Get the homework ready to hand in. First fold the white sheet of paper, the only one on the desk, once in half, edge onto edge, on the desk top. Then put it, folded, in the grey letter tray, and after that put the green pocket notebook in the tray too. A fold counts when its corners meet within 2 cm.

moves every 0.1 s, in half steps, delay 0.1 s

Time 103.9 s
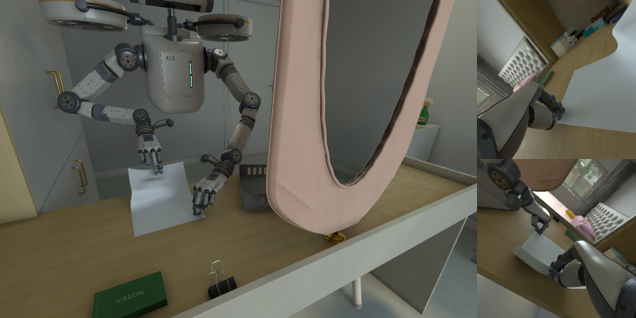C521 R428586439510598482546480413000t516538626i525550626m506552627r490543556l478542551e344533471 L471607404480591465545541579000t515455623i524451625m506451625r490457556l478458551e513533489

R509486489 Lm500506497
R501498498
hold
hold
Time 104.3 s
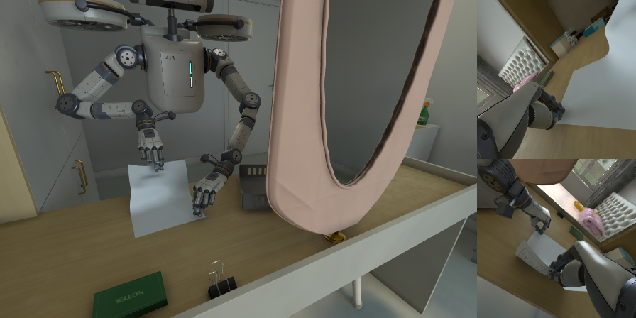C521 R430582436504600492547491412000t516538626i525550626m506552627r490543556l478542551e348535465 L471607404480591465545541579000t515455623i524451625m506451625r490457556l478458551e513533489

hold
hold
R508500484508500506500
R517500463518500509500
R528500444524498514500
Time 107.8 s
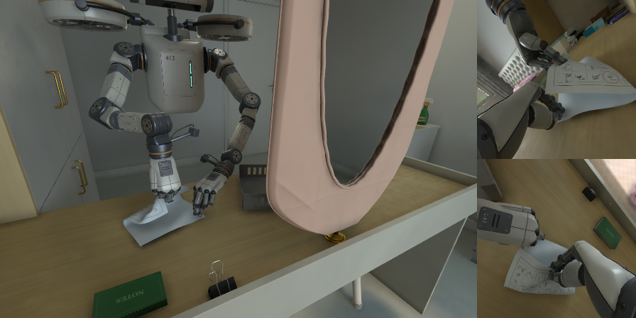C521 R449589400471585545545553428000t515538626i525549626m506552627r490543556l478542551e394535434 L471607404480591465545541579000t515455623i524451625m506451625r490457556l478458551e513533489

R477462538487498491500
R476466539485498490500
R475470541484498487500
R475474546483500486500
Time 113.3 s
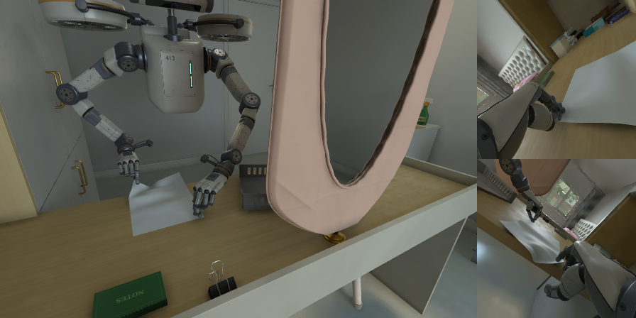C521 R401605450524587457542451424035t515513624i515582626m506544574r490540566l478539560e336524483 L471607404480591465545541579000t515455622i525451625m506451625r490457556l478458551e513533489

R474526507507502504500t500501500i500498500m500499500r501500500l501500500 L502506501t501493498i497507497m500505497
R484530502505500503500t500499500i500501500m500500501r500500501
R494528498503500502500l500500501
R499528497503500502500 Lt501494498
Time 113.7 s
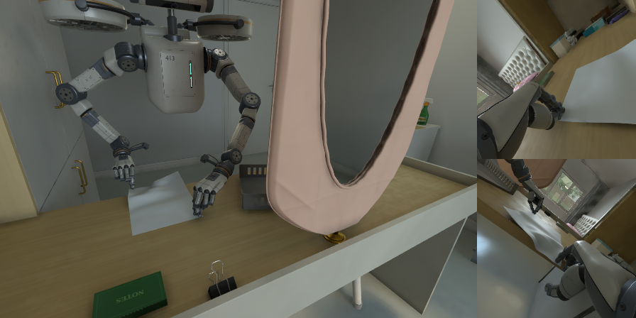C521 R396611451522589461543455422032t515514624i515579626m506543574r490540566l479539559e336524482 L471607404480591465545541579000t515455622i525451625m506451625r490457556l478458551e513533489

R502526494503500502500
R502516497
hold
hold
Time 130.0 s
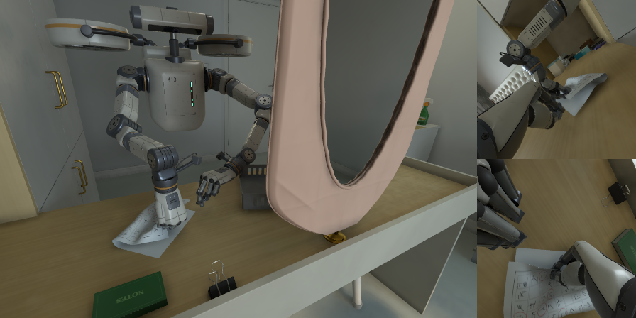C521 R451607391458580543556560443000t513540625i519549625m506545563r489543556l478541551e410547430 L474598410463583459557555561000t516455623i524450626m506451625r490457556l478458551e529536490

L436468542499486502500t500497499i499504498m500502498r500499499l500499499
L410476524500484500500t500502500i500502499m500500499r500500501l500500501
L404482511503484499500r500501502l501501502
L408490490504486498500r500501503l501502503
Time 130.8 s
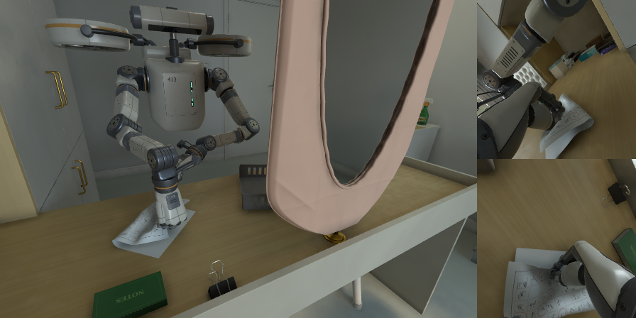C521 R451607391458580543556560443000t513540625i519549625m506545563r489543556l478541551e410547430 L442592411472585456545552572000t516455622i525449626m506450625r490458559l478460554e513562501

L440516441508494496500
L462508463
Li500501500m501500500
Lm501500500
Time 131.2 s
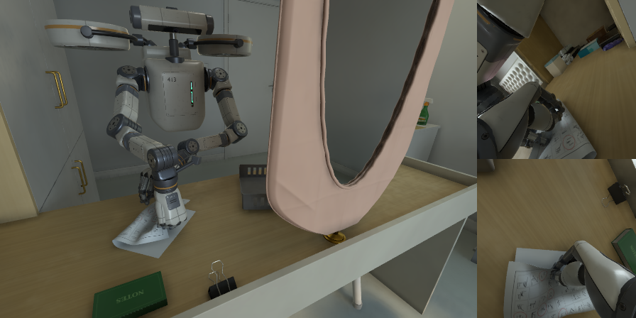C521 R451607391458580543556560443000t513540625i519549625m506545563r489543556l478541551e410547430 L432594401476588459544548576000t515456622i524449625m505450625r490458560l478460554e499563490

hold
L500502500
hold
L501502498
L501504498
hold
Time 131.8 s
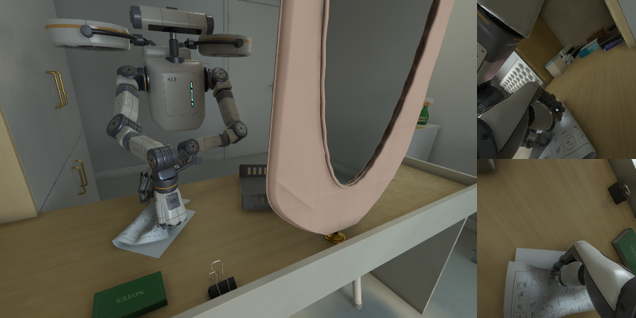C521 R451607391458580543556560443000t513540625i519549625m506545563r489543556l478541551e410547430 L432595401476588459544548576000t516456622i525449626m505450625r490458560l478460554e499563490

Li499502499
hold
hold
L486502486501500498500
L471506471504500498500
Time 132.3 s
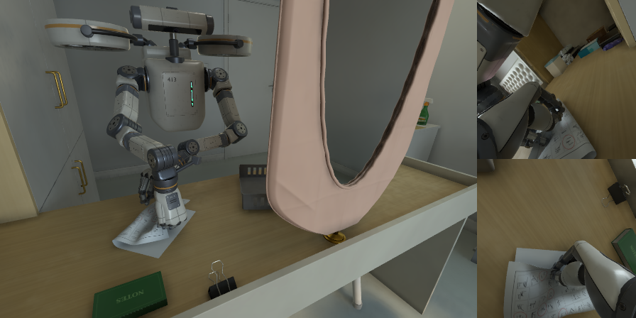C521 R451607391458580543556560443000t513540625i519549625m506545563r489543556l478541551e410547430 L431595401476588459544548576000t516457622i525450625m505450625r490458560l478460554e499563490

L462510460507500497500e462474453
L462514456507500497500e460464445
L474516466504500498500e469470460
L489518481e482484481
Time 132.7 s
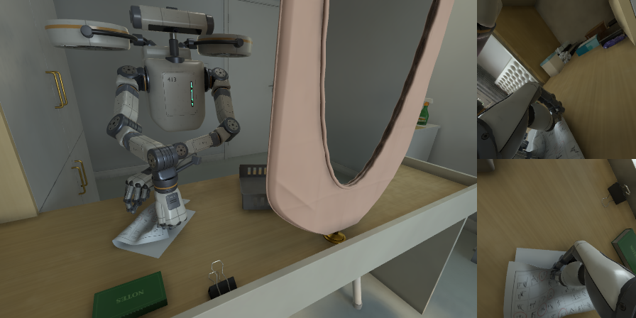C521 R451607391458580543556560443000t513540625i519549625m506545563r489543556l478541551e410547430 L424598392478590462545544578000t516456622i525449625m505450625r490458560l478460554e491558480

R500500500500498500500 L501518491e493494493
R503496499500494500500 L505518496e499498497
R504492498500486500500 L507516497e502496497
R507490497500478500500 L507512497i499501500e502496497
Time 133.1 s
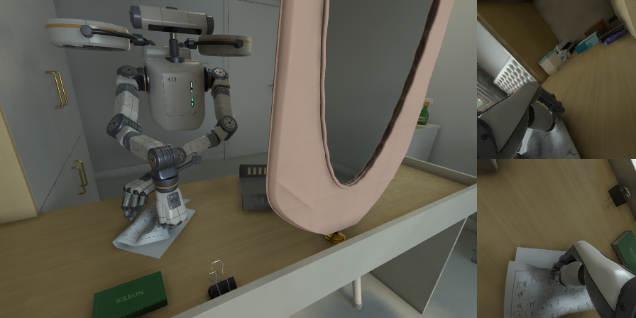C521 R451606391456580541558560445000t513540625i518550625m506545563r489543556l478541551e410547429 L424602390478590463545543578000t516457622i525449625m505450625r490458560l478460554e489556477

R512492493500472500500 L507510497e502496497
R516496491500468500500 L507510500e504496498
R516498491500468500500 L508508498
R514500493500468500500 L507506497
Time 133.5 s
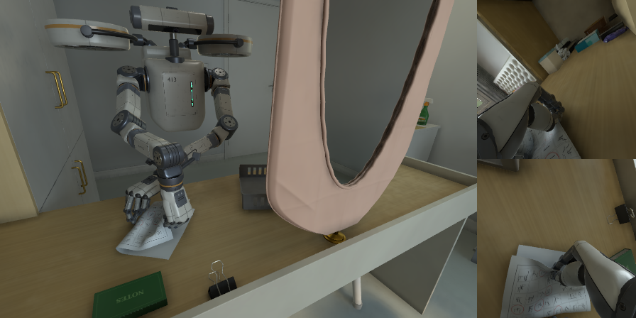C521 R453605389449580532567560457000t512541625i518550625m506545563r489543556l478541551e414544429 L425604390478590463545543578000t516457622i524449626m505450625r490458560l478460554e489555477

R512502493500472500500t504516495 L503506499
R509502494500480500500 L503504499
R505502496500490500500
hold
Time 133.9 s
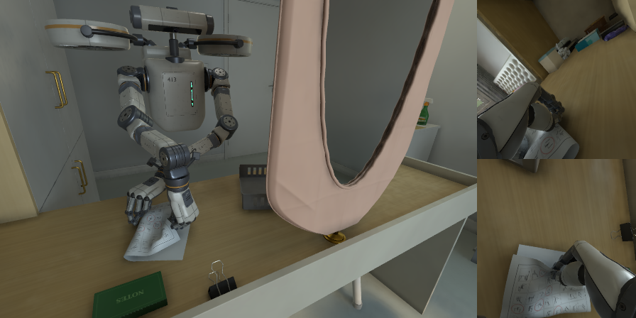C521 R456605387444580522574560471000t512541625i518550625m506545563r489543556l478541551e420540429 L426605390478590463545543578000t516457622i524449626m505450625r490458560l478460554e490554477

hold
hold
Lm500501500
Li500502499
L500498500
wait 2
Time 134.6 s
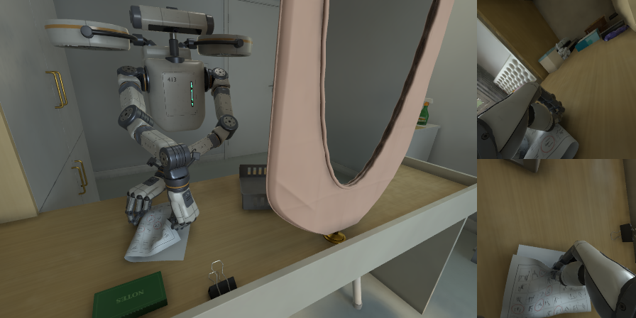C521 R456605387443580521575560472000t512541625i518550625m506545563r489543556l478541551e420540429 L426604390478590463545543578000t516457622i525449625m505451625r490458560l478460554e490554477

hold
L497494501
L494484501
L493474500
R499500502 L494472501
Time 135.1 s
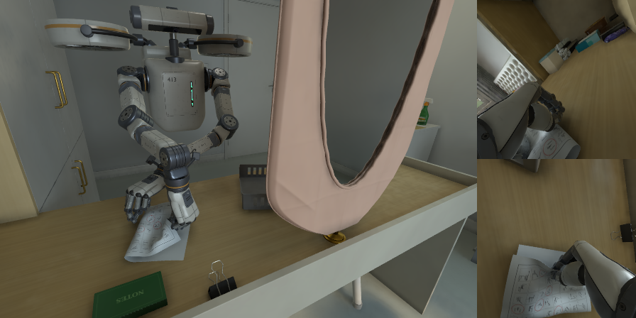C521 R456605387443580521575560472000t512541625i518550625m506545563r489543556l478541551e420540429 L425602390478590463545543578000t516457622i525449625m505451625r490458560l478460554e490554476

R498500503500506500500 L502476504496500502500
R497500508500514500500 L512480511489500505500e525510517
R495500511500522500500 L521490516487500506500e530518527
R494502513500528500500 L522498517488500507500
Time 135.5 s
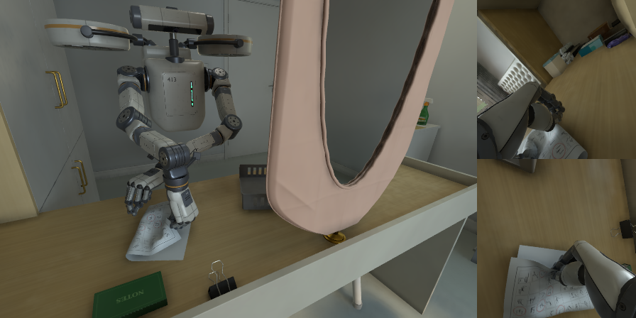C521 R456605388445580524573560468000t512541625i518550625m506545563r489543556l478541551e419541429 L426597391476588459544547576000t516457622i525449625m505451625r490458560l478460554e494554478

R493502514500532500500 L515502510494500506500
R493500514500532500500
R493500514500530500500
R491502513500528500500
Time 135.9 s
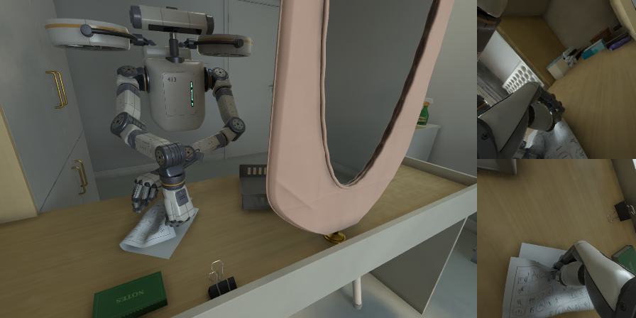C521 R454605392451580535564560452000t512541625i518550625m506545563r489543556l478541551e413545430 L429597393473585455543553574000t516457622i525449625m505451625r490458560l478460554e497558482

R494510508503518499500
R499516502
R502512501500500500500
Lt500500501
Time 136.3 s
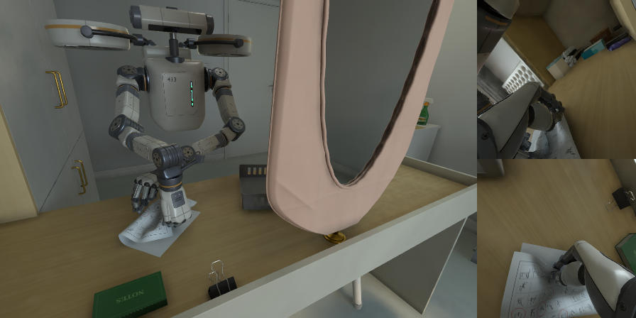C521 R453607394457580542557560444000t512540625i518550625m506545563r489543556l478541551e411548430 L429597393473585455543553574000t516457622i525449625m505451625r490458560l478460554e497558482

R499508502
Li499502499
hold
L500504493504500498500
L501506488511500495500
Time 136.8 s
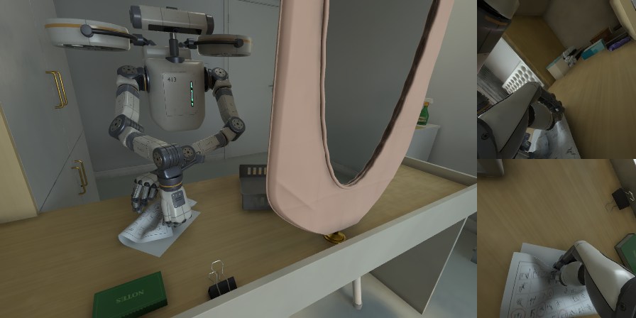C521 R454607394457580542557560444000t512540625i518549625m506545563r489543556l478541551e411548430 L429597393474585455543552574000t516456623i525449625m505451625r490458560l478460554e497558482

L502512487513500492500
L503516488512500493500
L502518494507500497500
L501520498t500499499i499506498m500502499l501500501
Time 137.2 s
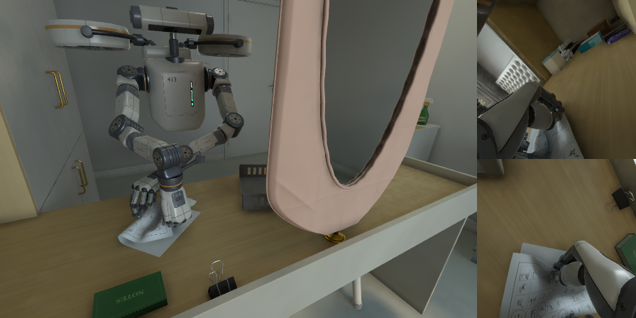C521 R454607394457580542557560444000t512540625i518549625m506545563r489543556l478541551e411548430 L430600391478590462545544578000t516456623i525449625m505451625r490458560l478460554e496552477

L500520500501500498500t500494498i498508498m500504498r500500499l501500500
L500516500t500493497i497508497m500505497r500500498l500499498
L500512500r500499497
Lt501493498i497507497l500500498
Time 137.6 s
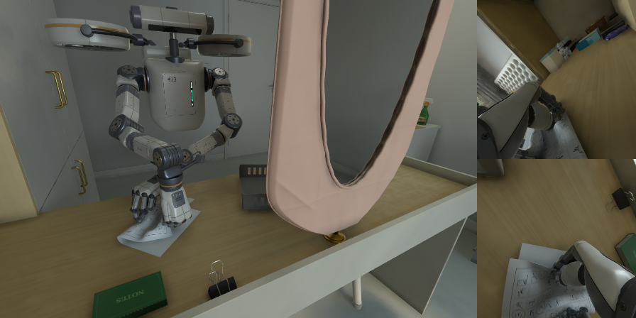C521 R454607394457580542557560444000t512540625i518549625m506545563r489543556l478541551e411548430 L429603391478590463546543578000t515456622i524451625m506451625r490458559l478459553e494553476

Lt501493498r500499498l500500498
hold
L503504499m500505498l500499499
L503510499r500500499
L504516498
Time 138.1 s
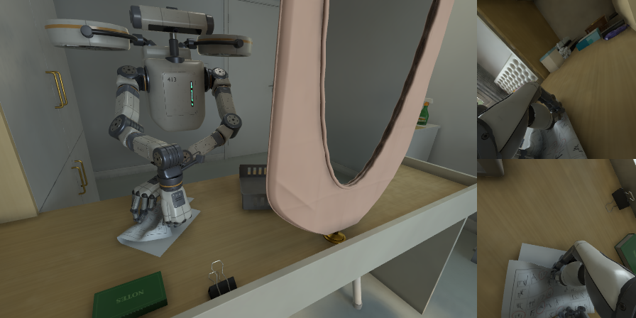C521 R454607394457580542557560444000t512540625i518549625m506545563r489543556l478541551e411548430 L429604391478590463546543578000t516455623i524450625m506451625r490457556l478458551e494553477

L504520498
L504520498
L501514498
hold
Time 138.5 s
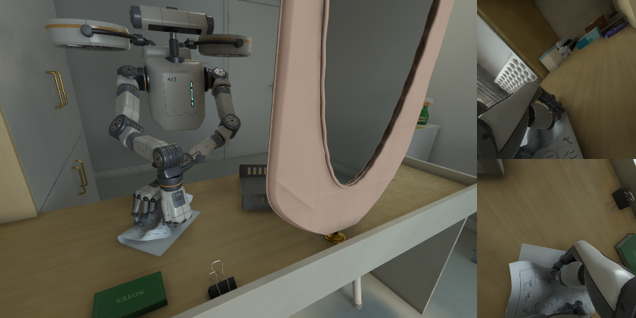C521 R454607394457580542557560444000t512540625i518549625m506545563r489543556l478541551e411548430 L430606390478590462545544578000t516455622i525450625m506451625r490457556l478458551e493554477

hold
hold
hold
hold
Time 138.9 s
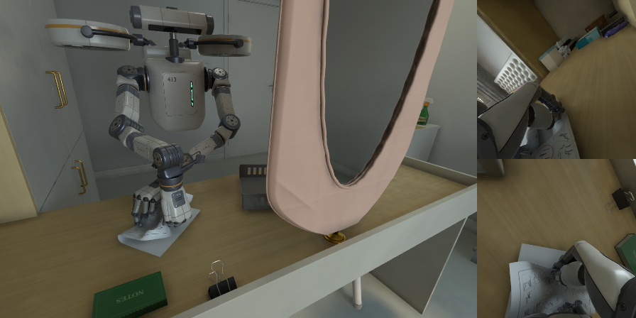C521 R454607394457580542557560444000t512540625i518549625m506545563r489543556l478541551e411548430 L430607390478590462545544578000t516455622i525450625m506451625r490457556l478458551e492554477

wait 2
R499500502t504515495i501488495r500500501
R499494502t503509497i500493497m500499504r500498504l500500502
R503492499t503493499i498510500m500498508r501497508l501498507
R507492497t502489499i497515500m500500507r500499505l501498505
R512492496498500499500t504488499i497515499m500500506r500500503l500499503
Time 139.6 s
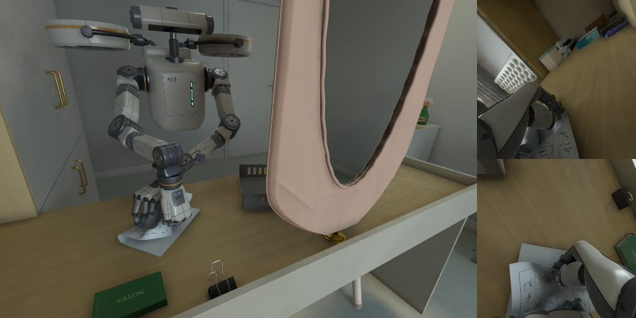C521 R453606394457580542557560444000t512540625i518551626m506544565r490542558l478541552e410548430 L430607390478590462545544578000t516454622i525450625m506451625r490457556l478458551e492554477

R516494494498500496500t501492500i498509500m500500505r500500502l500500502
R524496489494500494500t500497500i499502500m500500502
R528496487493500493500m500500501r500500502
R529494488491500492500t500501500r500500502l500500501
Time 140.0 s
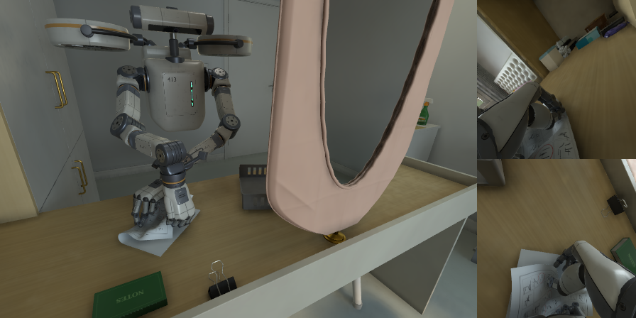C521 R456604393458581541558558443011t515528624i515565625m506543574r490541564l478540558e413546430 L430607390478590462545544578000t516454622i525450625m506451625r490457556l478458551e492554477

R529490488491500492500m500500501
R532482488489500488500
R529474488485500483500l501500501
R521462490483500482500
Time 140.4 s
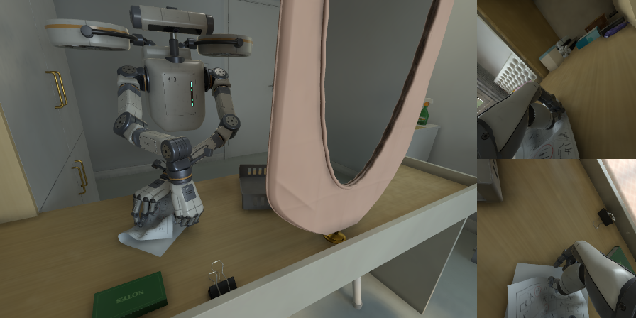C521 R463603390464586535562551440010t515529624i515565625m506543574r490541566l478540559e415546430 L430607390478590462545544578000t516454622i525450625m506451625r490457556l478458551e492554477

R514452490483500482500
R504444491483500482500e457506493
R496442492484500485500
R495462497491500489500
